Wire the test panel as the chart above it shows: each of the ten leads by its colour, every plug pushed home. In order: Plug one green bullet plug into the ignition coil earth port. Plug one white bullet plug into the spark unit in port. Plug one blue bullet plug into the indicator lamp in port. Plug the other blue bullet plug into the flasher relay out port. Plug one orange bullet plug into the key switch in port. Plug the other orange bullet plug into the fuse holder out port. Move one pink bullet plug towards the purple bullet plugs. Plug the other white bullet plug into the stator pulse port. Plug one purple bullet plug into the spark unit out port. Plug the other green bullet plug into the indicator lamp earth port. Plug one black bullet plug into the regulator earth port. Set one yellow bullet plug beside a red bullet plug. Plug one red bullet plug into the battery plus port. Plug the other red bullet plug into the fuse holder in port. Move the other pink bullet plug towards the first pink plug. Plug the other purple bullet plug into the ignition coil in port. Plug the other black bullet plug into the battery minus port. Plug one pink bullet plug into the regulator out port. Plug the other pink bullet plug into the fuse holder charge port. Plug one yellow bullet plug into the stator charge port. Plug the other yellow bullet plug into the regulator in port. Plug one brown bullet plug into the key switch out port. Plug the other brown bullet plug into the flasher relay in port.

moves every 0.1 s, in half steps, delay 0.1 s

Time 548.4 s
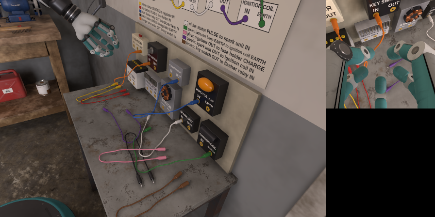C536 R455571439570571509450557435040t500472647i527491647m516522646r484523647l474492646e364462371

R498502471523528506500
R496502471523528506500
R496502471521528506500
R496504471521528506500
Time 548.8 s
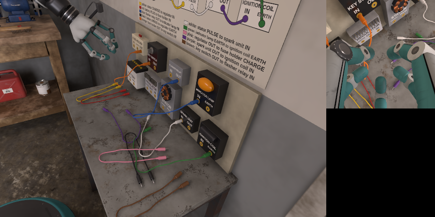C536 R454572433568573507436564458040t500472647i527491647m516522646r484523647l474492646e363461368

R496504471524528504500
R494502470524528504500
R494502470523528506500
R496504471523528506500
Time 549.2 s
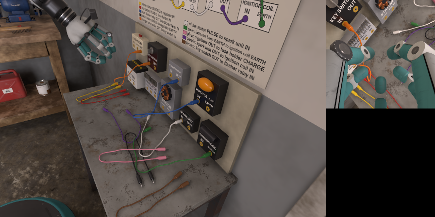C536 R453573427567574506427567485040t500472647i527491647m516522646r484523647l474492646e361460365

R496504471523528506500
R496504471521528506500
R498504471521528506500
R500506470521528506500
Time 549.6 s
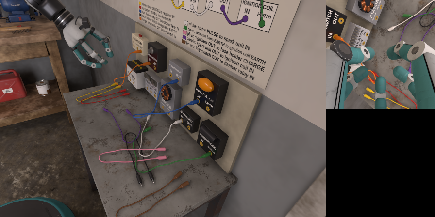C536 R452575421565576504424564512040t500472647i527491647m516522646r484523647l474492646e360459363

R502508471524530504500
R502510471524530504500
R503510469521528506500
R503512469521528506500
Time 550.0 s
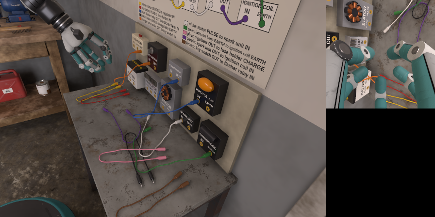C536 R452577415563578504428556540040t500472647i527491647m516522646r484523647l474492646e359459361

R502512471522530504500
R502510471522528504500
R502510471521528506500
R502510471521528506500
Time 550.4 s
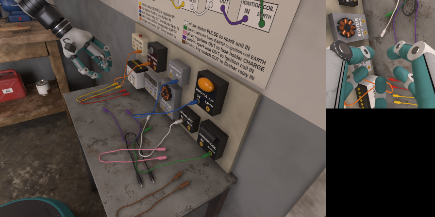C536 R452580409561579504437545563040t500472647i527491647m516522646r484523647l474492646e359459359

R502510471522530504500
R502510471522530504500
R500510470521528506500
R501510473521526506500
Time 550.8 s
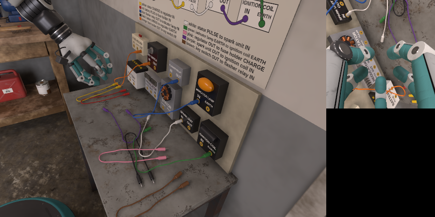C536 R453582403559581504453531582040t500472647i527491647m516522646r484523647l474492646e359459358

R502508475518524504500
R502508482512518502500
R500506487508512501500
hold
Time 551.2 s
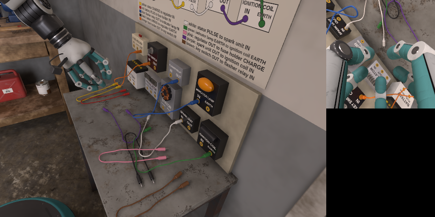C536 R453584399557582504466519592040t500472647i527491647m516522646r484523647l474492646e359459357

R499498497502500501500
R501498498
hold
hold
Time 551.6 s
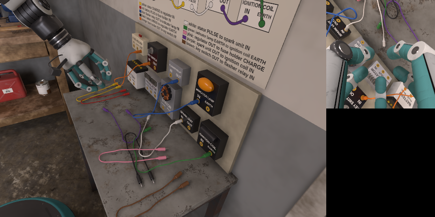C536 R453584399557582505467518593040t500472647i527491647m516522646r484523647l474492646e359459357

hold
R505506487500506500500
R511514474500510500500
R521524461501514503500
R525530449501518503500
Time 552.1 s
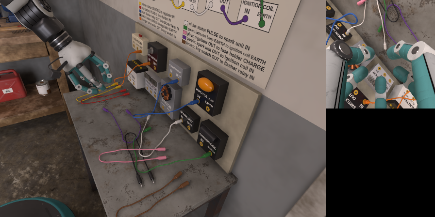C536 R454586396557582503470518594040t500472647i527491647m516522646r484523647l474492646e361459358

R527532444499520502500
R527532444499520502500
R527532444499520502500
R527532444500520500500
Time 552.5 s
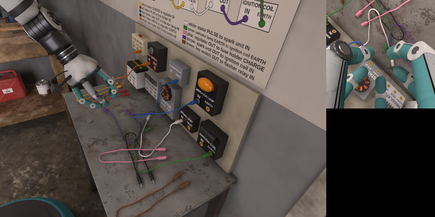C536 R460593384555583495483517597040t500472647i527491647m516522646r484523647l474492646e369461360

R527532444500520500500
R529530444499518502500
R532528446499516502500
R534528446501512503500
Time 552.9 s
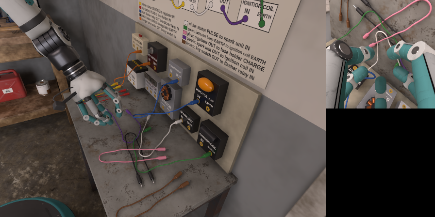C536 R466601372553584487497517599040t500472647i527491647m516522646r484523647l474492646e379464360

R538526448502510501500
R538526448500510500500
R538526448499512502500
R535526449499512502500
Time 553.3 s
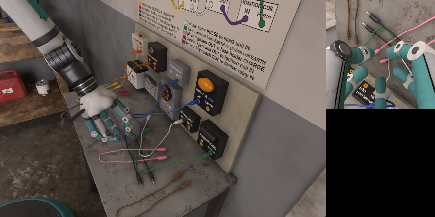C536 R474607360550585483506516599040t500472647i527491647m516522646r484523647l474492646e389468359

R532524452500510500500
R529522455500508500500
R522516468500506500500
R514510479500504500500
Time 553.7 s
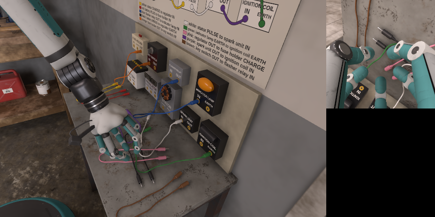C536 R482613350548585480513516598040t500472647i527491647m516522646r484523647l474492646e398473355

R506502489500502500500
R499498496
hold
hold
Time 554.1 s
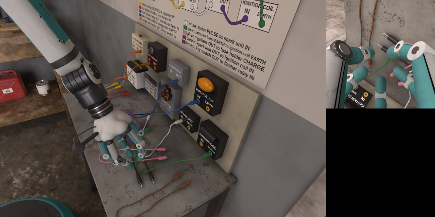C536 R484615347547586479515516598040t500472647i527491647m516522646r484523647l474492646e400475354

hold
hold
R497498501
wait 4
R498496499
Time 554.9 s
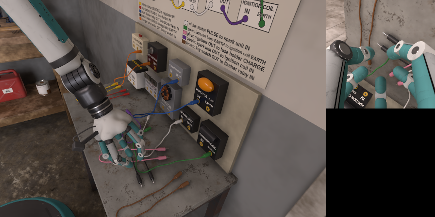C536 R484615347547586479515516598040t500472647i527491647m516522646r484523647l474492646e400475355

hold
Re492504499
hold
Re488508498
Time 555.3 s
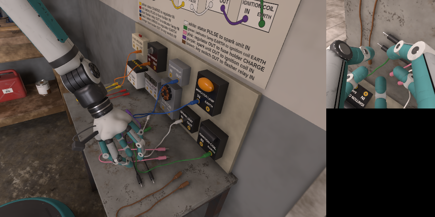C536 R484614347547586479515516598040t500472647i527491647m516522646r484523647l474492646e399475355

Re488508498
Re485510499
Re484510498
Re482512498
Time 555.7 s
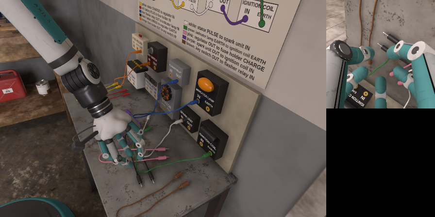C536 R484614347547586479515516598040t500472647i527491647m516522646r484523647l474492646e396477354

Re482514498
Re480514497
Re478516496
Re475518498
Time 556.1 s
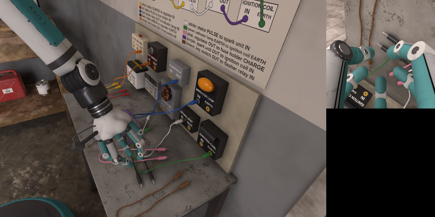C536 R484614347547586479515516598040t500472647i527491647m516522646r484523647l474492646e392480354

Re475520498
Re474522497
Re474524497
Re472526496
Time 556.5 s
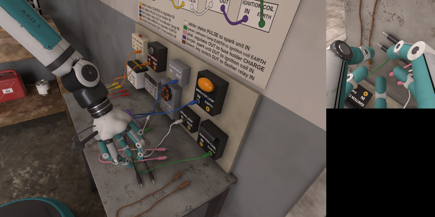C536 R484614347547586479515516598040t500472647i527491647m516522646r484523647l474492646e387484353

Re472526496
Re474528497
Re474528497
Re474530497
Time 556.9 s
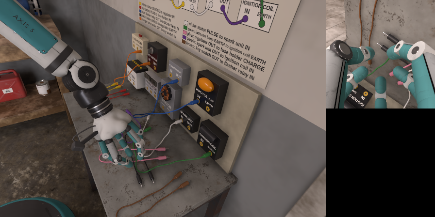C536 R484614347547586479515516598040t500472647i527491647m516522646r484523647l474492646e381490353

Re474530497
Re474532497
Re474534497
Re474534497
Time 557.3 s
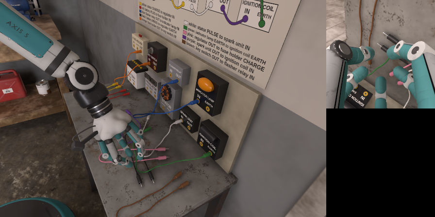C536 R484614347547586479515516598040t500472647i527491647m516522646r484523647l474492646e375497352

Re475534498
Re477534498
Re478534496
Re480534497
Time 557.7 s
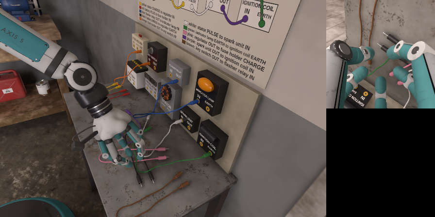C536 R484614347547585479515516598040t500472647i527491647m516522646r484523647l474492646e370505351

Re480534497
Re482536498
Re482536498
Re482536498
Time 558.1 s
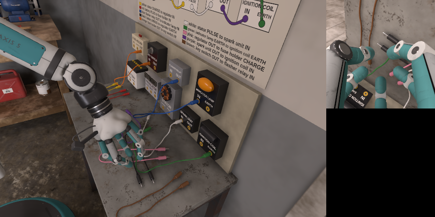C536 R484614347547586479515516598040t500472647i527491647m516522646r484523647l474492646e365512351

Re484536498
Re485536499
Re485536499
Re485538499
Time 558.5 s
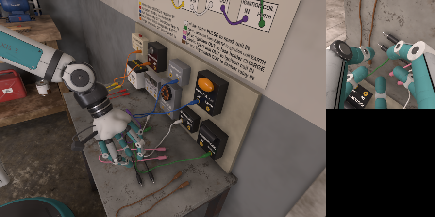C536 R484614347547586479515516598040t500472647i527491647m516522646r484523647l474492646e361520350

Re485540499
Re487540500
Re488540498
Re490540498
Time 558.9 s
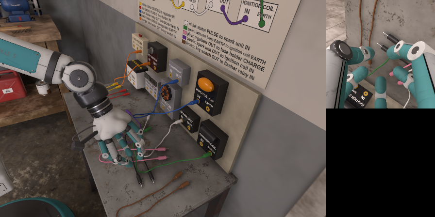C536 R484614347547586479515516598040t500472647i527491647m516522646r484523647l474492646e358529350

Re490540498
Re492536499
Re494532500
Re496528499
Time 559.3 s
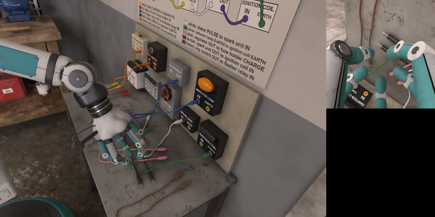C536 R484614347547586479515516598040t500472647i527491647m516522646r484523647l474492646e356537350

Re496526499
Re498522499
Re498520499
Re498518499
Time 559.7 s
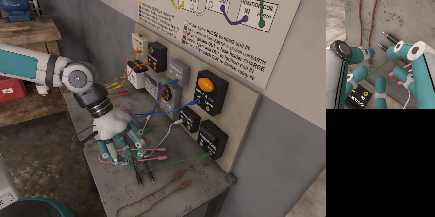C536 R484614347547586479515516598040t500472647i527491647m516522646r484523647l474492646e354543350

Re498516499
hold
Re500512500
R500502500
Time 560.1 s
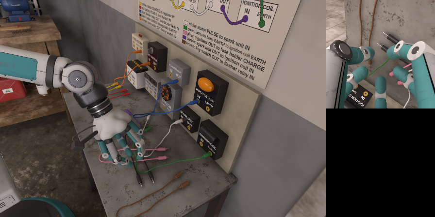C536 R484614347547586479515516598040t500472647i527491647m516522646r484523647l474492646e354546350

hold
hold
hold
R506502500503496499500
R516506502504492499500
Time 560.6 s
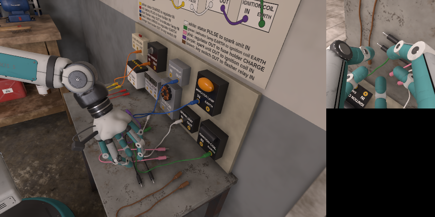C536 R484614347547586479515516598040t500472647i527491647m516522646r484523647l474492646e354547350

R526510503507488498500
R533512508510484497500
R538512507510480497500
R538514505510480497500
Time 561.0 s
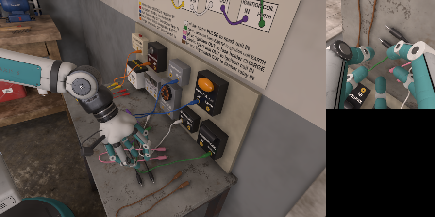C536 R489616349550586487506511599040t500472647i527491647m516522646r484523647l474492646e358547350

R538516507511482498500
R535514510510482497500
R529514519507482498500
R523512525503484499500
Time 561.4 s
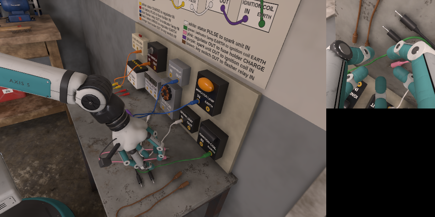C536 R498620351552586501492504600040t500472647i527491647m516522646r484523647l474491646e365549349

R519514530501486498500
R518512534501486498500
R518514534500486500500
R518514534502486501500
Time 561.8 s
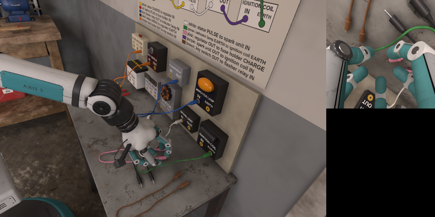C536 R503623358552585508481503598040t500472647i527491647m516522646r484523647l474491646e370550350

R516514531500486500500
R514510533501486498500
R508510537498486499500
R504510537496488499500
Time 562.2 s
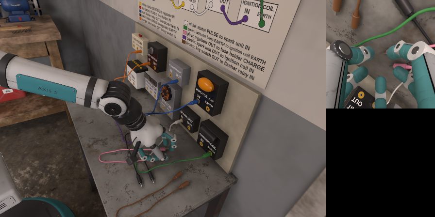C536 R507626365551585513470503595040t500472647i527491647m516522646r484523647l474491646e375551351

R500508536494490498500
R497508533496492501500
R498506525496494501500
R499502515498496499500
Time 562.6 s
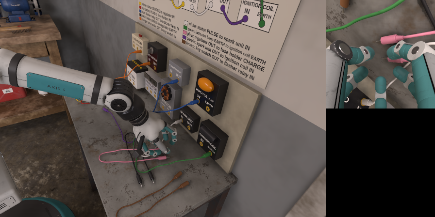C536 R507628373550586514463506593040t500472647i527491647m516522646r484523647l474492646e377552353

hold
hold
hold
R500502500496502499500t500501500i499500500m499499500r501499500l501500500
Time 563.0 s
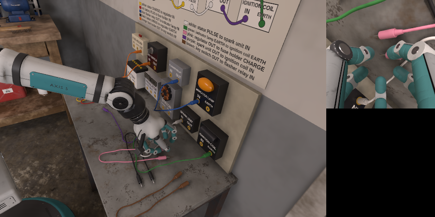C536 R507629375549586514461507592040t500472647i527491647m516522646r484523647l474491646e378552353

R501506503492506499500t500504499i494502498m496495498r504495498l505502498
R502508505490508498500t500501500i499500500m499500500r500499500l499500500
R503508503490508498500t500503499i496502499m497497499r502496499l504501499
R501508503492506499500t500499501i501500501m501501501r499501501l499500501
